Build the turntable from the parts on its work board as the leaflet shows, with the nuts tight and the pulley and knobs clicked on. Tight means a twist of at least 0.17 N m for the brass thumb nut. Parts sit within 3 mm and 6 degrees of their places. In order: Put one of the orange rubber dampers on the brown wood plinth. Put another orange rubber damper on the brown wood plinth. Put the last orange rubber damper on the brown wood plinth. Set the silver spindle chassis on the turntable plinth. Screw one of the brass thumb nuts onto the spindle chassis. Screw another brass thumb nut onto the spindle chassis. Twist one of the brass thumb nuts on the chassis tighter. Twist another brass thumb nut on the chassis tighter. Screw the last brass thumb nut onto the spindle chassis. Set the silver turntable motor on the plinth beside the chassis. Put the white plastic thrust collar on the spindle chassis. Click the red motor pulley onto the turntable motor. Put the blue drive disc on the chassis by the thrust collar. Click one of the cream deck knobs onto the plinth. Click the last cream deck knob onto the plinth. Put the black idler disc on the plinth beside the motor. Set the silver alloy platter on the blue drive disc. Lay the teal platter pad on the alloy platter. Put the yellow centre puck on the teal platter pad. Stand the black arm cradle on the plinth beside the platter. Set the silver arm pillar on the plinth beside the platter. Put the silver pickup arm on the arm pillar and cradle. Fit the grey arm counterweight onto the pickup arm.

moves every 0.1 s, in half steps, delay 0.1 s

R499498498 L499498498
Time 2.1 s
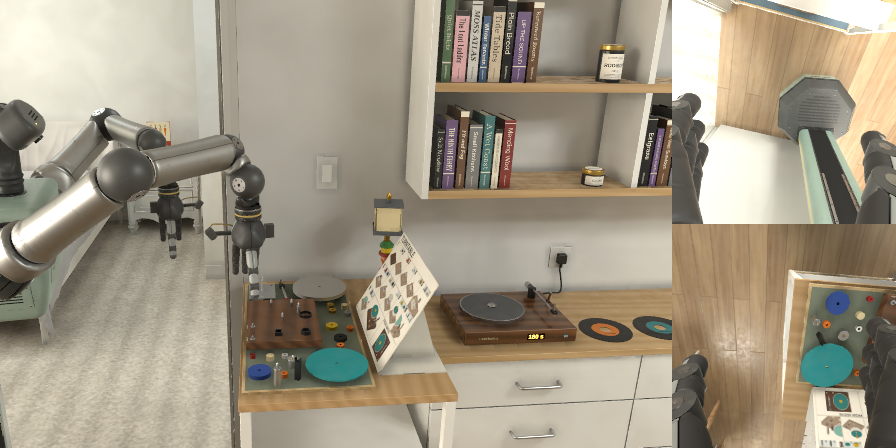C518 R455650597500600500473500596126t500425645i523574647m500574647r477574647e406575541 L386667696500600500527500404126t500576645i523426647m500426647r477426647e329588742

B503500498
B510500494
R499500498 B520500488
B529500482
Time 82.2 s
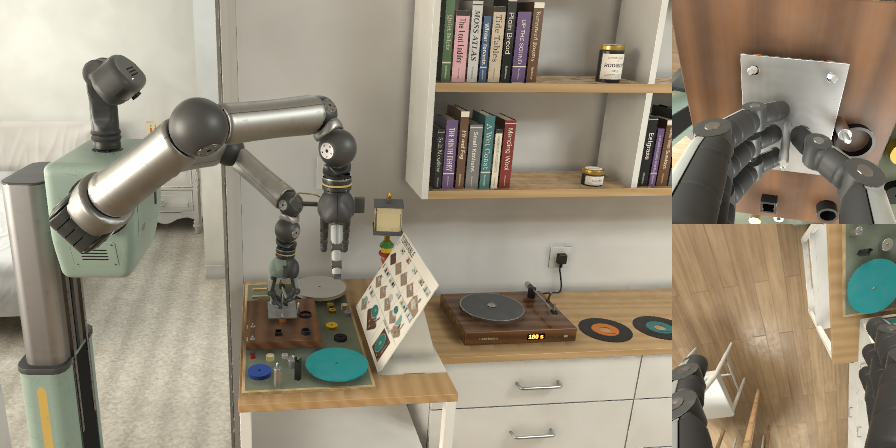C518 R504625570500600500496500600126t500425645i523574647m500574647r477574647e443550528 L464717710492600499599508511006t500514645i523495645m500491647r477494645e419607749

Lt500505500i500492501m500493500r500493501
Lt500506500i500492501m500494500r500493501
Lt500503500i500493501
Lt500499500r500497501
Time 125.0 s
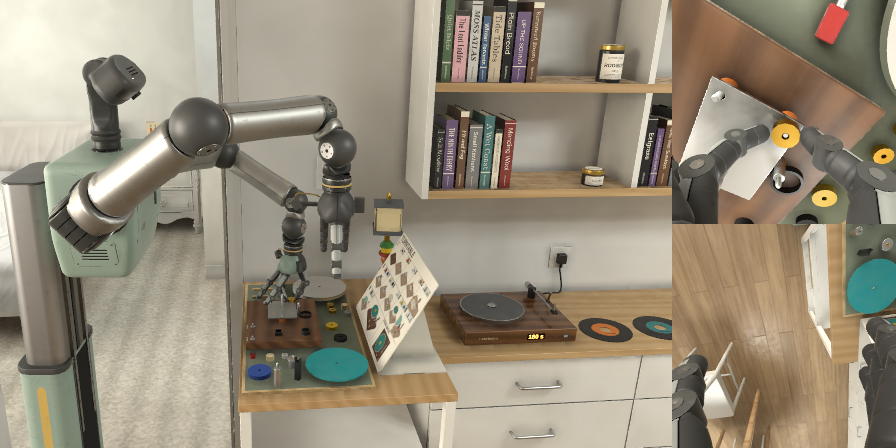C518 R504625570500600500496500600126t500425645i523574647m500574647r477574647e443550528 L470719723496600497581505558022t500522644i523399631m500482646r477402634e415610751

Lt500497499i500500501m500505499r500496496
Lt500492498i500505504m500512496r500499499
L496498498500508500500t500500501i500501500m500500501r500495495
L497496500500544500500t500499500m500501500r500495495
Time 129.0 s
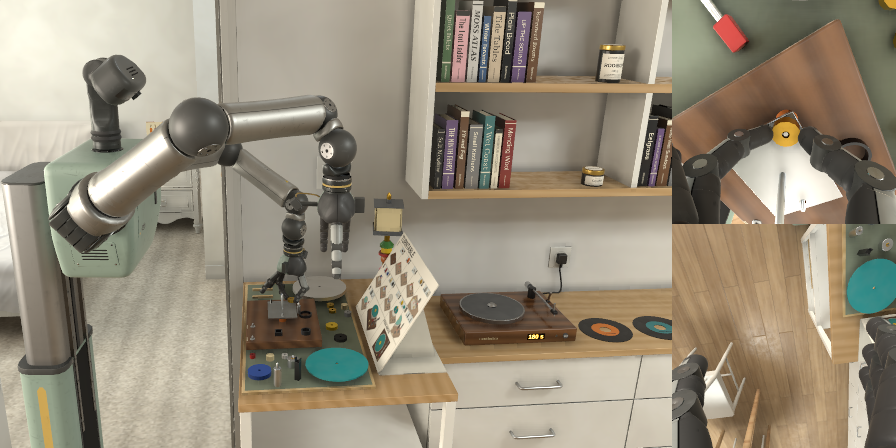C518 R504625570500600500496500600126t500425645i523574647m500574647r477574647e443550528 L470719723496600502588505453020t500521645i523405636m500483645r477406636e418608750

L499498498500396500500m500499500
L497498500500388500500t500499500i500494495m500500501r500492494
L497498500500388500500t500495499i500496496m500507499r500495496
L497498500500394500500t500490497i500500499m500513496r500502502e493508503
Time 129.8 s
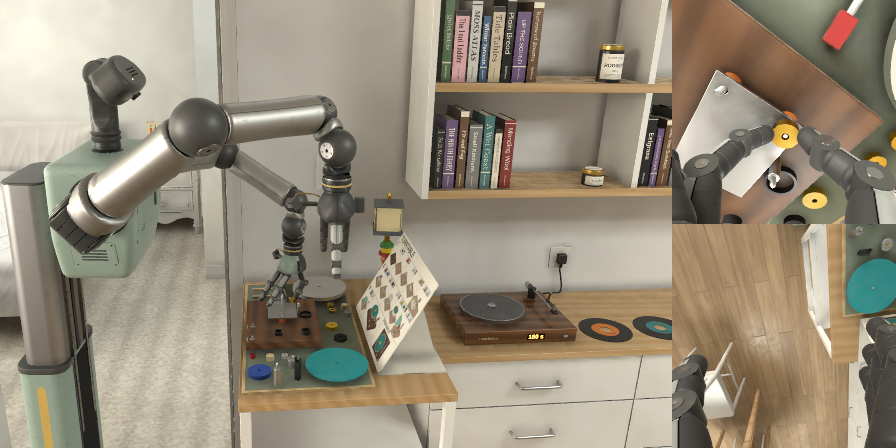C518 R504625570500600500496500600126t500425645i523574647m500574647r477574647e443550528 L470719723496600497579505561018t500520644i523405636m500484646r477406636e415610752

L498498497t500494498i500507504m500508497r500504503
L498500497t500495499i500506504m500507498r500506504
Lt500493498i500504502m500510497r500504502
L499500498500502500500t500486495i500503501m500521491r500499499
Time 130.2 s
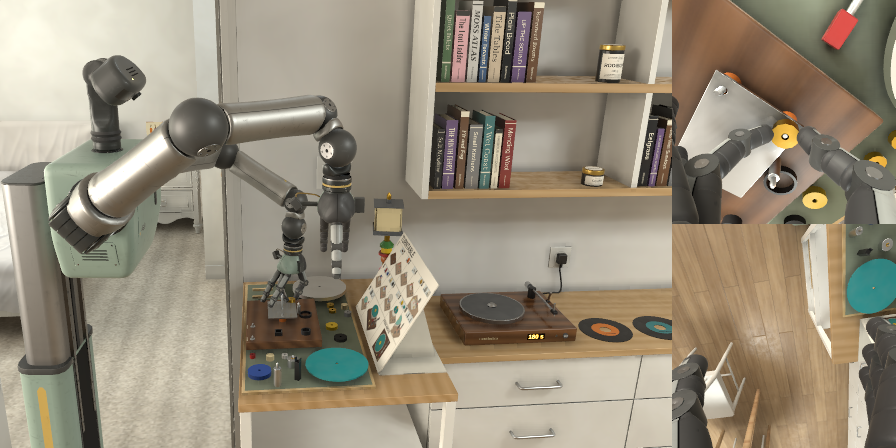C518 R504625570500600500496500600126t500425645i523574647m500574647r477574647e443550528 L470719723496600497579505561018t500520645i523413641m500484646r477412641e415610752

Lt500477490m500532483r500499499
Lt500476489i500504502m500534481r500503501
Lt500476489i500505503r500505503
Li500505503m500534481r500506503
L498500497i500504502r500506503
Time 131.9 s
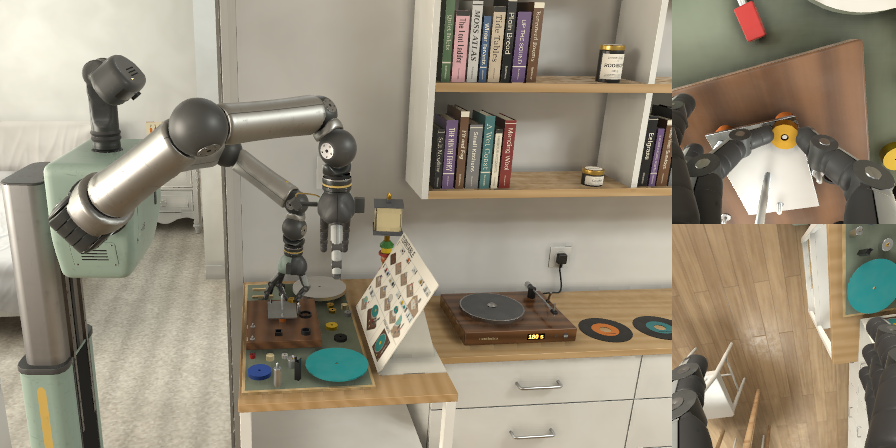C518 R504625570500600500496500600126t500425645i523574647m500574647r477574647e443550528 L471719724496600501597505477016t500519644i523422645m500484646r477423645e418608750

L496500495500502500500
hold
L498502497500508500500
L498502497500542500500
L498500497500572500500
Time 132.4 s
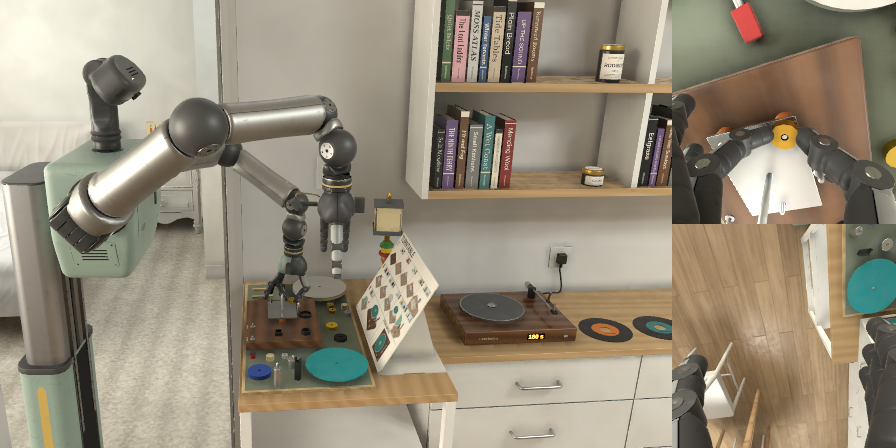C518 R504625570500600500496500600126t500425645i523574647m500574647r477574647e443550528 L471719724496600502596505471016t500519644i523422645m500484646r477423645e418608750

L498502497500556500500
L498502497500522500500
L498500497
hold
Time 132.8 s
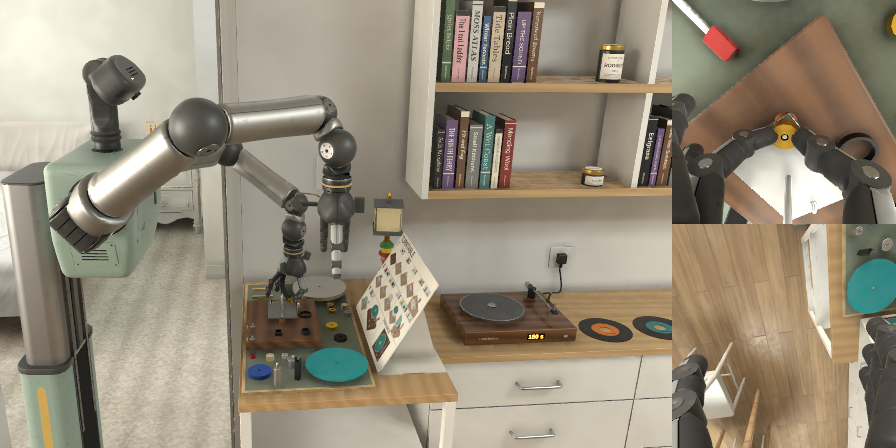C518 R504625570500600500496500600126t500425645i523574647m500574647r477574647e443550528 L471720723496600503582505443010t500515643i523422645m500488645r477423645e418607750

L496498498500506500500
L497498500500540500500m500530483r500500501e509492495
L497498500500572500500
L497498500501556502500
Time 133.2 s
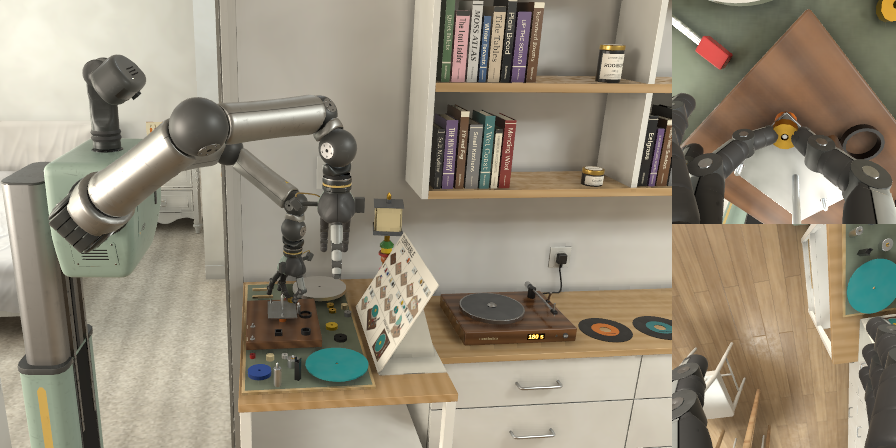C518 R504625570500600500496500600126t500425645i523574647m500574647r477574647e443550528 L471720723497600503569505428010t500515643i523422645m500488645r477422645e418607750

hold
hold
hold
hold
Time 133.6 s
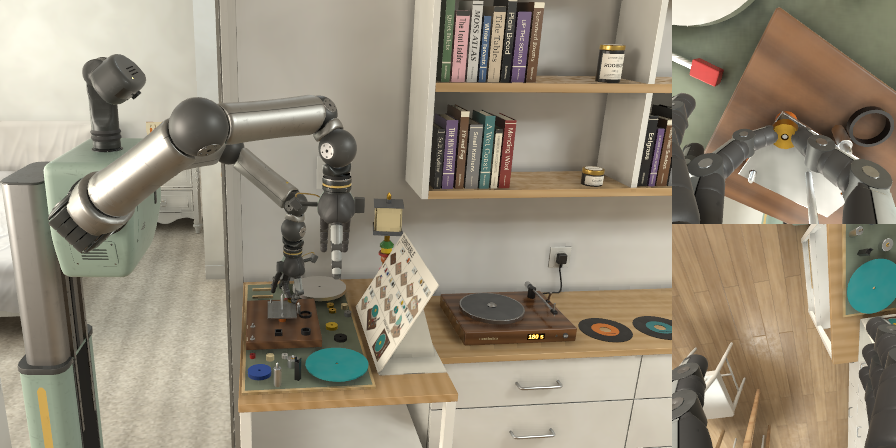C518 R504625570500600500496500600126t500425645i523574647m500574647r477574647e443549527 L471720723497600504556505417010t500515643i523422645m500488645r477422645e419606749

L499500498499542498500
L499500498500576497500
L497498500502556499500t500480491m500530484
hold
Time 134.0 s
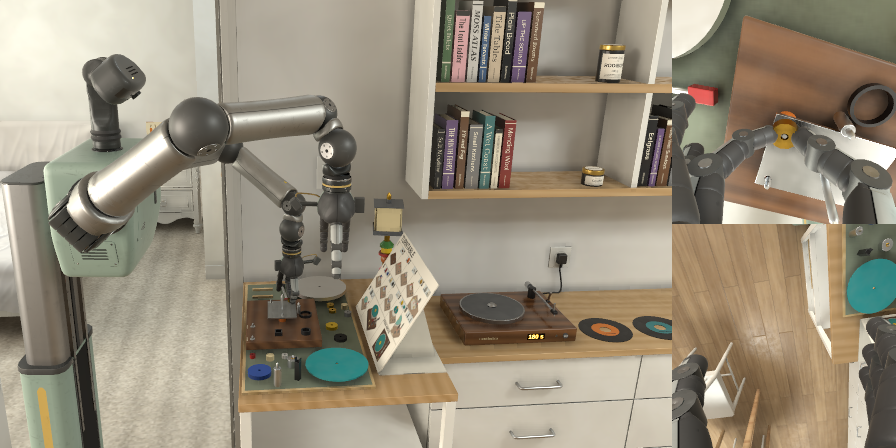C518 R504625570500600500496500600126t500425645i523574647m500574647r477574647e443549527 L471720723499600505526505404011t500516643i523422645m500487645r477422645e418605750

hold
L499500498500500500500t500480491
Lt500485494m500523489
Lt500495498i500498499m500508497r500498499
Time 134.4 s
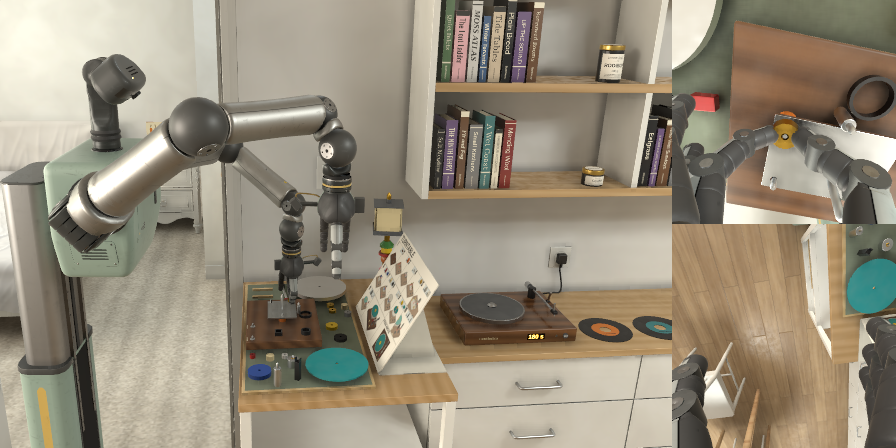C518 R504625570500600500496500600126t500425645i523574647m500574647r477574647e443549527 L471720723499600505523505403010t500515643i523422645m500488645r477422645e418605750

Lt500501500i500497499m500499500r500497499
Lt500502500i500496498m500498500r500496498
Lt500503500i500494497m500497500r500494497
Lt500503500i500494497m500497500r500494497
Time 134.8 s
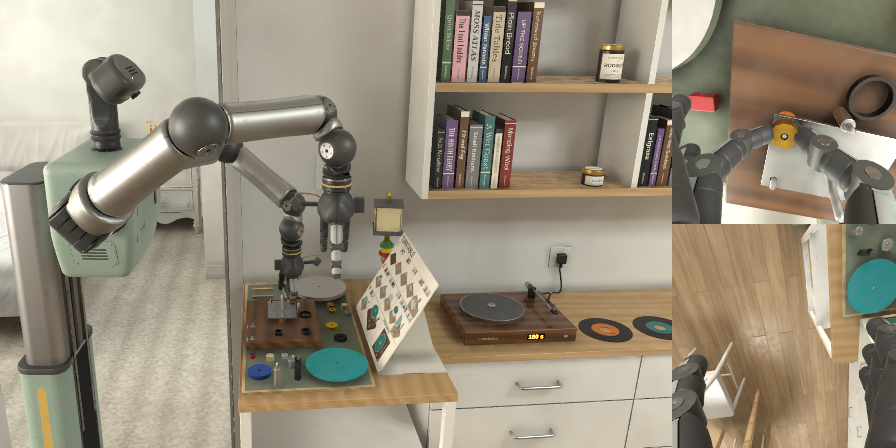C518 R504625570500600500496500600126t500425645i523574647m500574647r477574647e443549528 L471720723499600505523505403016t500518644i523419644m500484646r477419644e418605750

Lt500504501i500495497m500497500r500495497
Lt500505501i500489494m500496500r500489493
Lt500506501i500488492m500496500r500489492
Lt500506501i500488491r500488491
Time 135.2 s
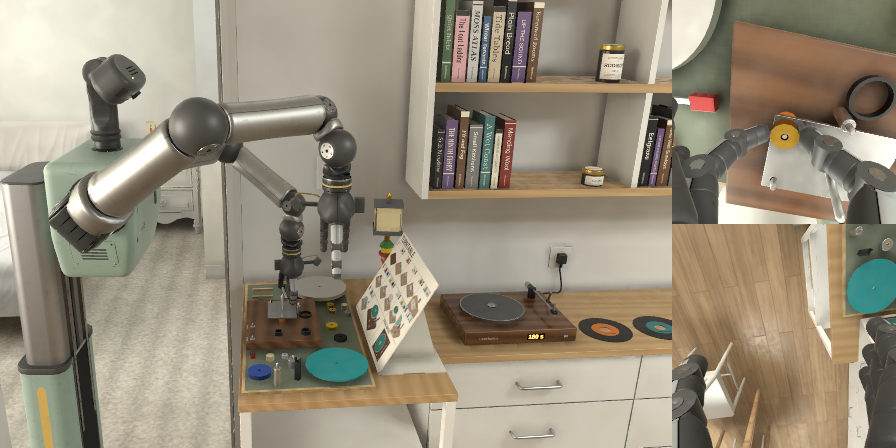C518 R504625570500600500496500600126t500425645i523574647m500574647r477574647e443549528 L471720723499600505523505403024t500522644i523409638m500480646r477410639e418605750

Li500495496m500498500r500491493
Li500493494r500493495
Lt500502501m500499501
Lt500501501i500496496
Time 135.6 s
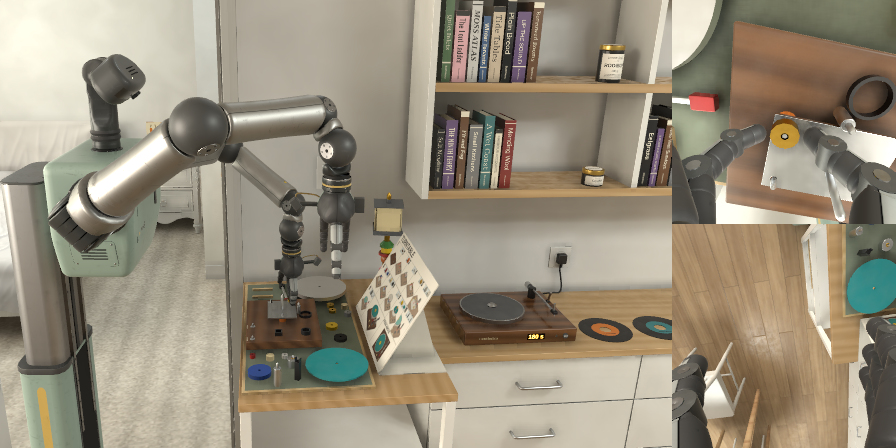C518 R504625570500600500496500600126t500425645i523574647m500574647r477574647e443549528 L471720723499600505523505403030t500526644i523402633m500477646r477398630e418605750

Lt500500501i500496496
L497496500r500499499
L501478502i500496496
L507458502500496500500t500499500
L515450503500478500500
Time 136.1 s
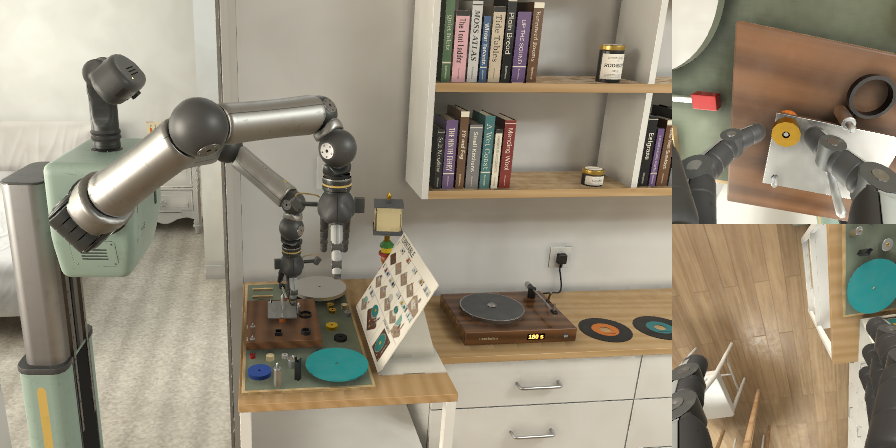C518 R504625570500600500496500600126t500425645i523574647m500574647r477574647e443550528 L471718724499600505523505403032t500526645i523401633m500477647r477399630e418604750

Re502502506 L521454504500458500500r500498498e514482492
L522468503500442500500i500496496
L520482502501430502500
L517490502501428502500
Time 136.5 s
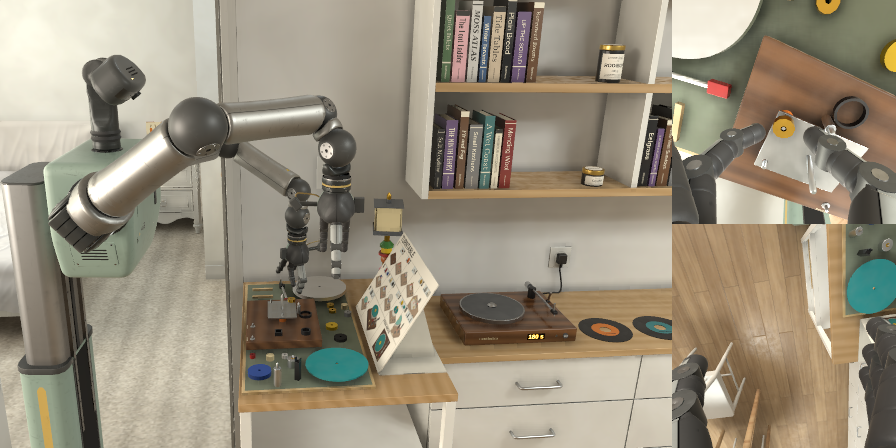C518 R504625570500600500496500600126t500425645i523574647m500574647r477574647e443550528 L475709725498600504549504413031t500526645i523402633m500477647r477399631e418601750

L518492501500426500500
L518494501500426500500i500496496
L518494501500426500500
L518496501502428499500
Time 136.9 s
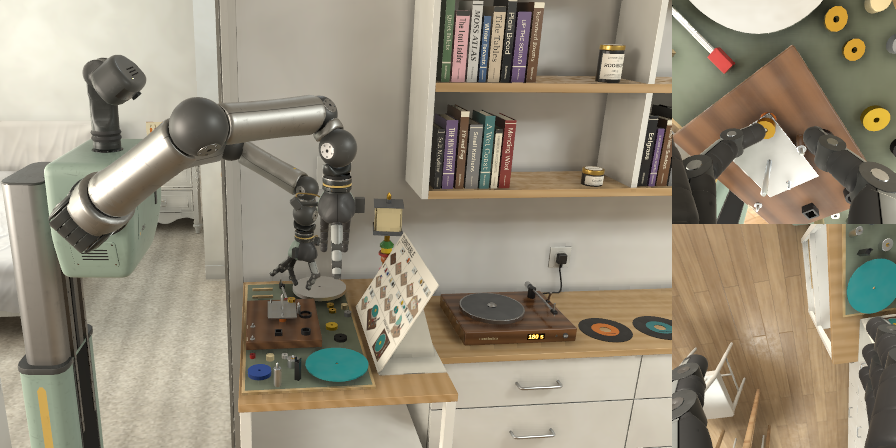C518 R504625570500600500496500600126t500425645i523574647m500574647r477574647e443549528 L480708725495600502587505452031t500526645i523402633m500477647r477399631e421603748

L520498502502428499500e518502488
L521498501500428500500i500496496
L522496503500426500500
L520498502500426500500
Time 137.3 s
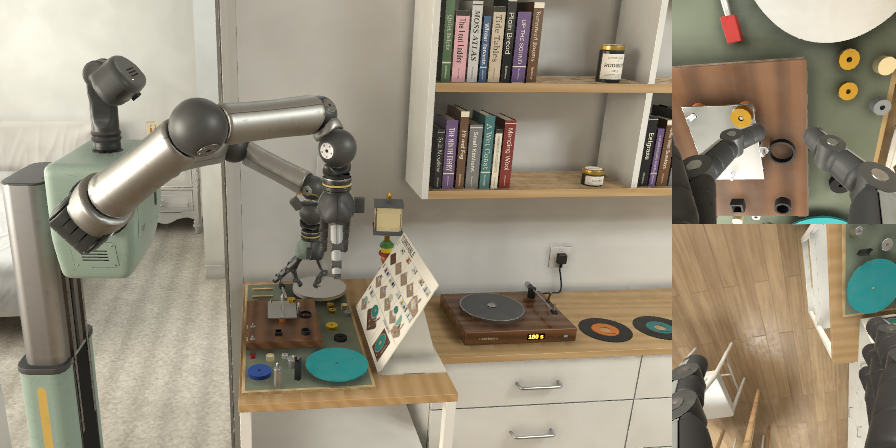C518 R504625570500600500496500600126t500425645i523574647m500574647r477574647e443550528 L484708726495600500600505504031t500526645i523402633m500477647r477399631e424604746

L517498502500428500500
L517496502500426500500i500496496
L517496502502426499500
L518498501502428499500
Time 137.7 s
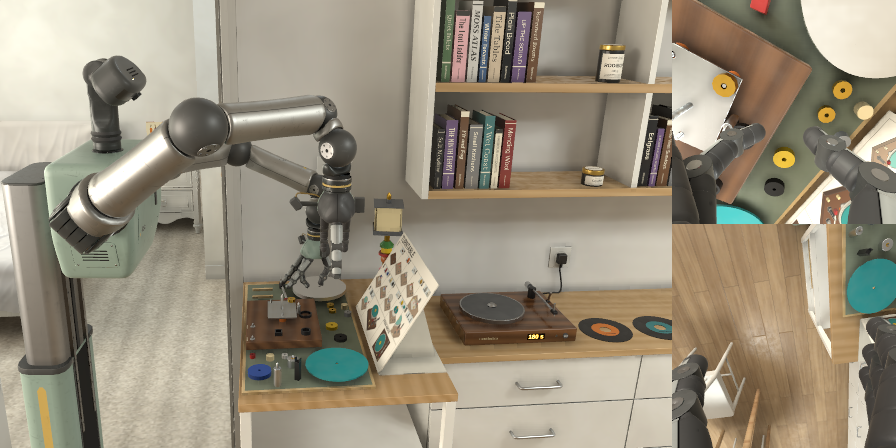C518 R504625570500600500496500600126t500425645i523574647m500574647r477574647e443550528 L489707727496600497582505556031t500526645i523403634m500477647r477399631e426606745

L518498501500426500500
L517500502500426500500
L517500502500428500500i500496497e514506489
L517502502500428500500
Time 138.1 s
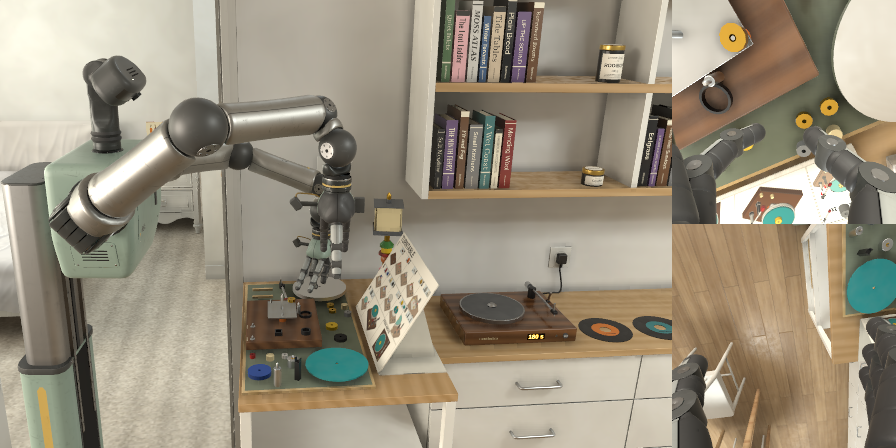C518 R504625570500600500496500600126t500425645i523574647m500574647r477574647e443550528 L493708728498600496540505591031t500526645i523403634m500477647r477399631e427609744

L517502502502428499500
L516506500502428499500i500496496
L517506502500426500500
L517506502500428500500i500496497
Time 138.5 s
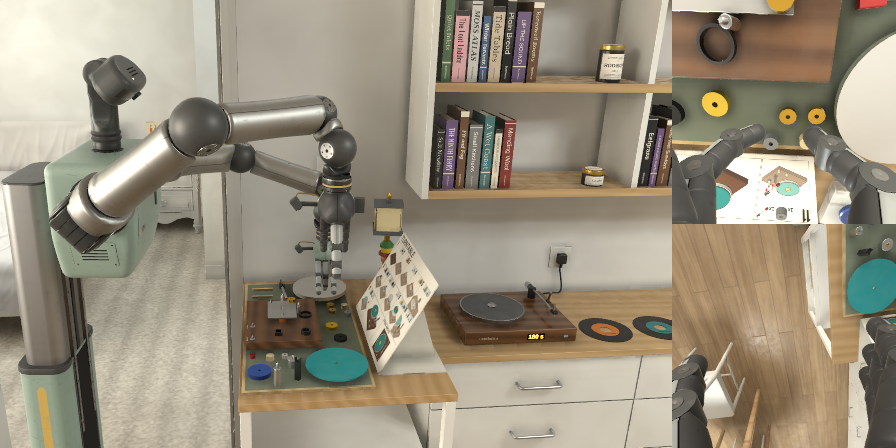C518 R504625570500600500496500600126t500425645i523574647m500574647r477574647e443550528 L498709728500600495487505599031t500526645i523400632m500477647r477399631e429611742

L516510500502430499500i500497498
L517524499502436499500i500497497
L517536499499446498500
L510540500499470498500i500498498
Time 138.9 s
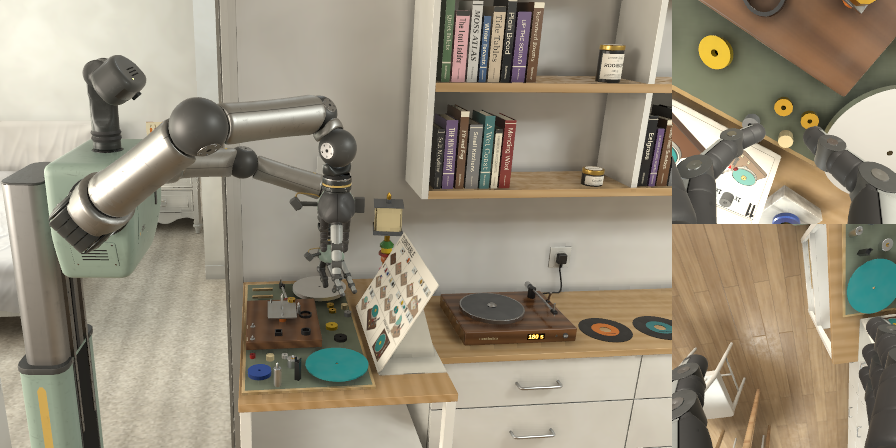C518 R504625570500600500496500600126t500425645i523574647m500574647r477574647e443550528 L502712729503600496439504579031t500526645i523398630m500477647r477399631e431615740

L504536499502490499500
L500520497
L499504498
hold
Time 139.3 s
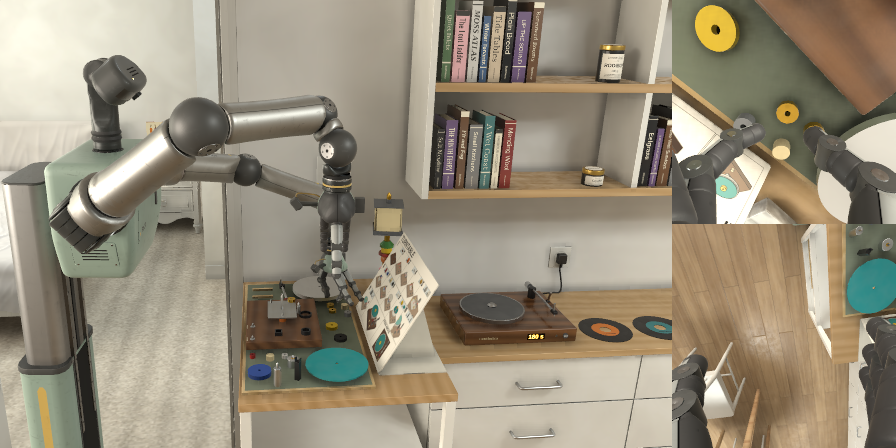C518 R504625570500600500496500600126t500425645i523574647m500574647r477574647e443550528 L504720729503600497428504570031t500526645i523399631m500477647r477399631e433620737

hold
hold
L499518498
L500536500
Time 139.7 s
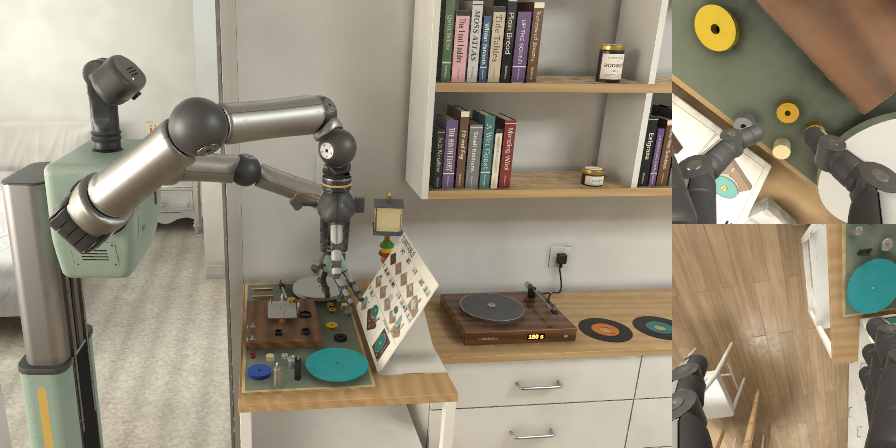C518 R504625570500600500496500600126t500425645i523574647m500574647r477574647e443550528 L504720729504600497429505570031t500526645i523399630m500477647r477399631e433620737

L498542501
L497538502
L494526499
L496516498
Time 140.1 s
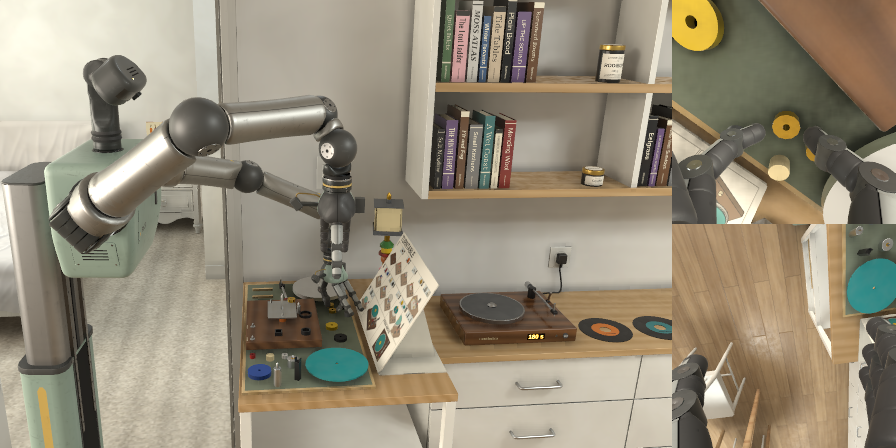C518 R504625570500600500496500600126t500425645i523574647m500574647r477574647e443550528 L504730730503600497429504570031t500526645i523399630m500477647r477399631e435624734

L496508498
L498504497
Lt500498500i500499499m500502500r500498498
Lt500495500m500506500
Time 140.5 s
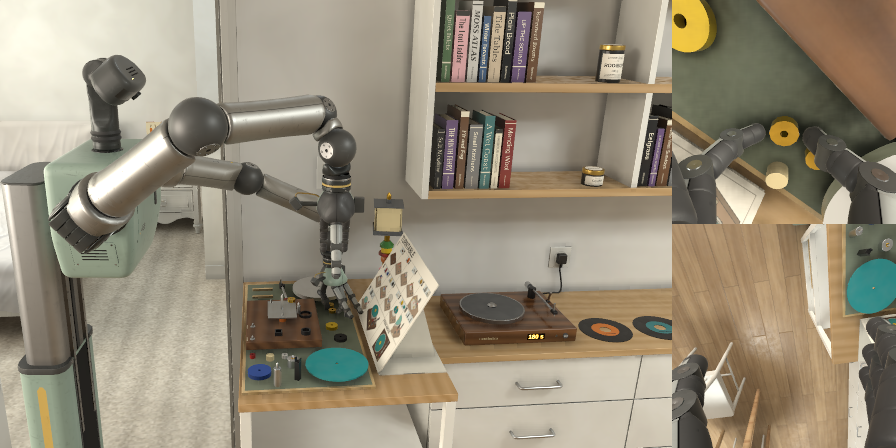C518 R504625570500600500496500600126t500425645i523574647m500574647r477574647e443549528 L504731730503600497428504570031t500525645i523399630m500477647r477399631e435625733

hold
Lt500495500i500498498m500506500r500498498
Lt500494500
hold
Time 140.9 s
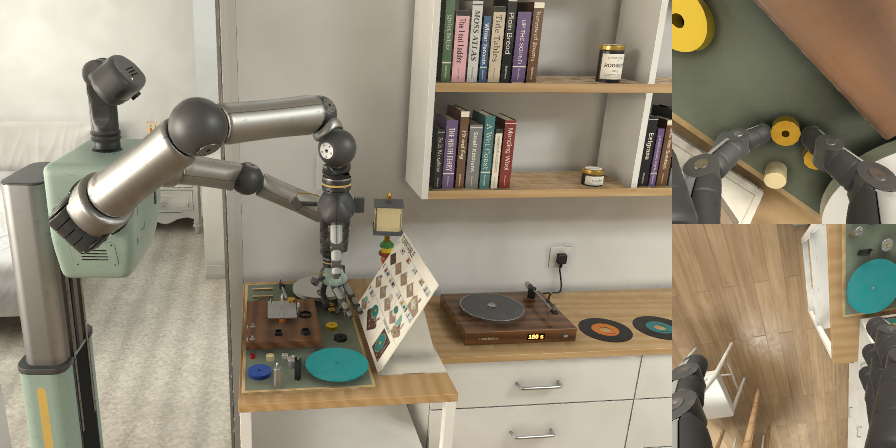C518 R504625570500600500496500600126t500425645i523574647m500574647r477574647e443550528 L504731730503600498428504570023t500523645i523400631m500482647r477400631e435625733

Lt500496499i500498498m500505499r500498498
Lt500493498i500501500m500509497r500501500
Li500504503r500504503
Lt500492498i500505504m500508497r500505504
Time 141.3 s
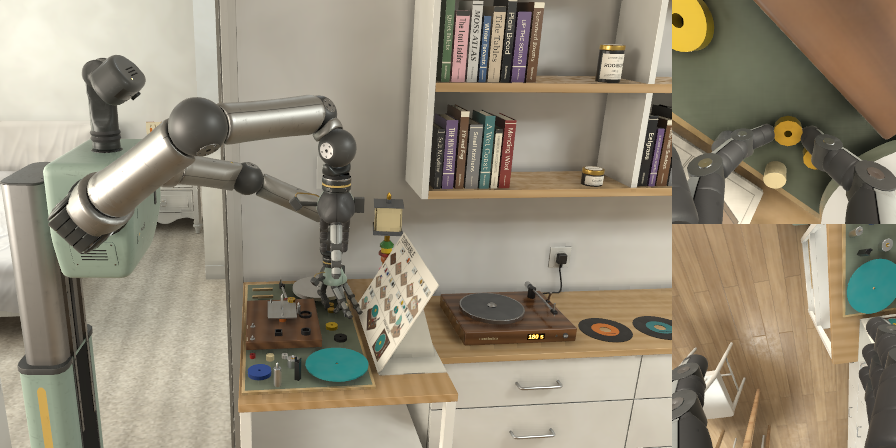C518 R504625570500600500496500600126t500425645i523574647m500574647r477574647e443550528 L504731730503600498428504570019t500523646i523402634m500486647r477402633e435625733

Li500503502r500503502
Li500501501r500501501
hold
L499498493e506494498
L499478493
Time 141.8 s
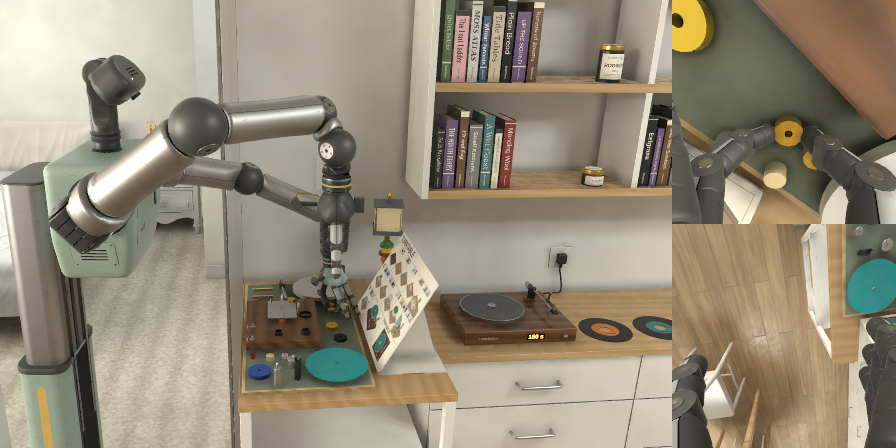C518 R504625570500600500496500600126t500425645i523574647m500574647r477574647e443550528 L504731730503600498428504570019t500523646i523409639m500486646r477409639e436625733

L498450497i500501500r500501500
L489416499
L475400497500502500500
L447406491500514500500i500504502r500504502
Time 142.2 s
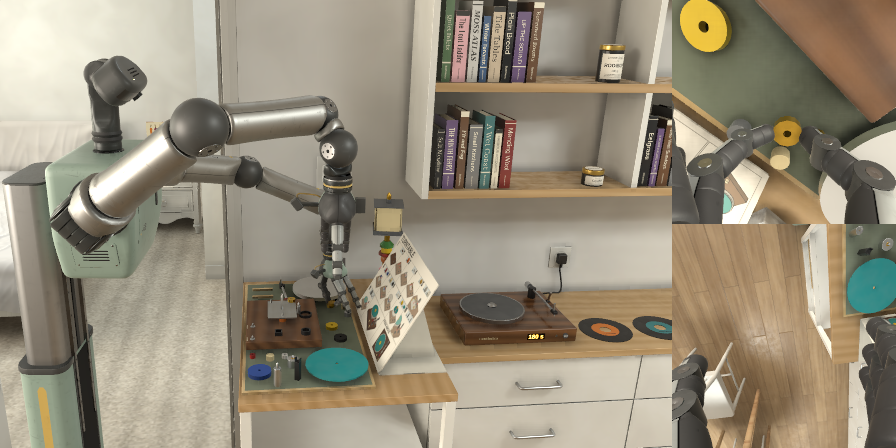C518 R505625570500600500497500600126t500425645i523574647m500574647r477574647e443550528 L503722729504600497429505570018t500521645i523410639m500485647r477410639e433620737

L419428482500526500500i500506504r500506504
L398460479498534501500
L384488477498540501500i500505503r500505503
L382500477500542503500i500502501r500502501
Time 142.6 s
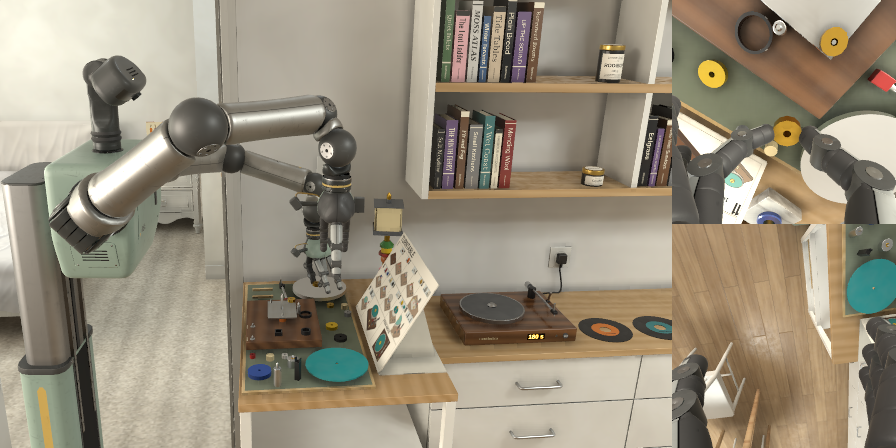C518 R504625570500600500496500600126t500425645i523574647m500574647r477574647e443550528 L488706727504600497441505581018t500521645i523414642m500485647r477414642e418612749

L384500477500540503500
L391504479498534501500e432488527
L409510483498526501500e444490519
L442520488500514500500e469496509
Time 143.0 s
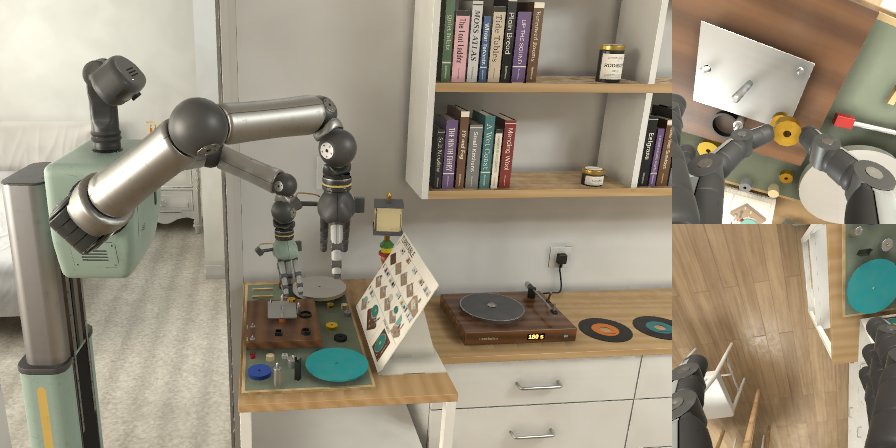C518 R504625570500600500496500600126t500425645i523574647m500574647r477574647e443550528 L464707722502600496467505594018t500521645i523416643m500485647r477416643e401610757

L472528494500504500500
L490520497
hold
hold
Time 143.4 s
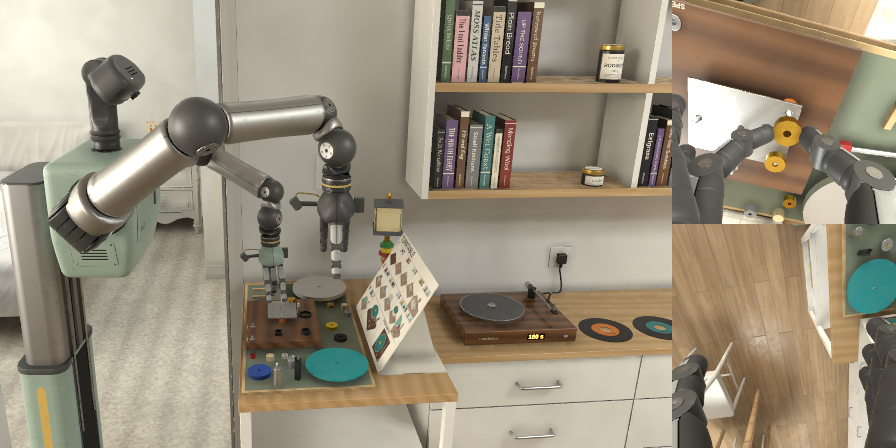C518 R504625570500600500497500600126t500425645i523574647m500574647r477574647e443550528 L455712721502600496473505596018t500521645i523416643m500485647r477416643e397610758

L498496497
hold
hold
L499504498501500502500
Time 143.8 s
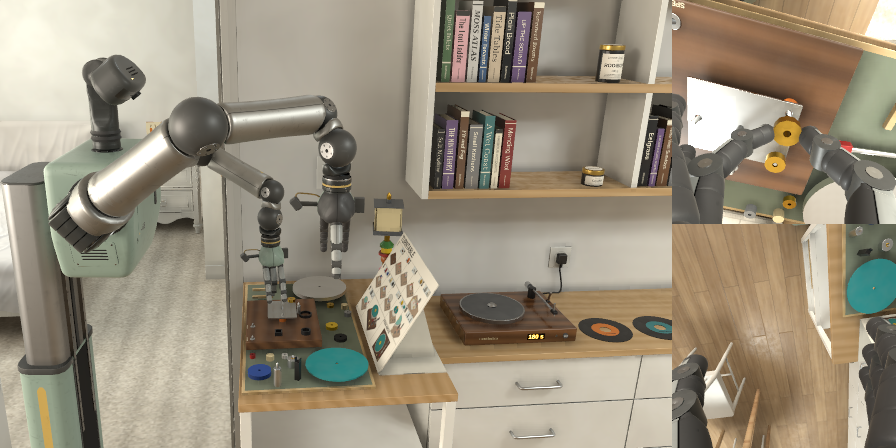C518 R504625570500600500496500600126t500425645i523574647m500574647r477574647e443549528 L455712721502600496473505596018t500521645i523416643m500485647r477416643e397610758

L499512498
L499514498502502503500
L499512498
L497508500501500502500
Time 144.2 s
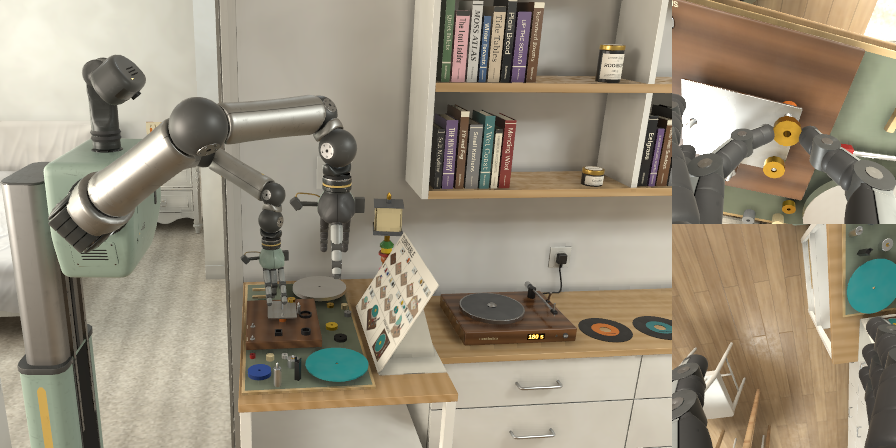C518 R504625570500600500496500600126t500425645i523574647m500574647r477574647e443550528 L456714721500600496473503596018t500521645i523416643m500485647r477416643e399611758

L496504498
L498500497501500502500
hold
hold
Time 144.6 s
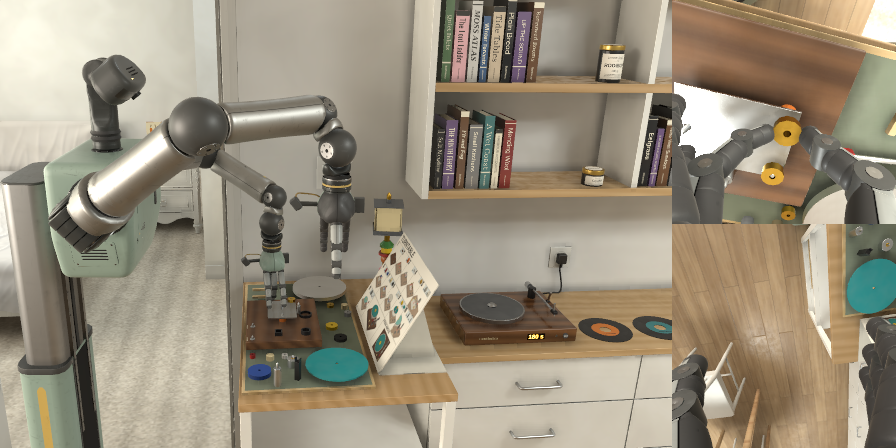C518 R504625570500600500496500600126t500425645i523574647m500574647r477574647e443550528 L455716721499600497473502596018t500521645i523416643m500485647r477416643e400612757

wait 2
L498498497
L498500497
L498502497
L499502498
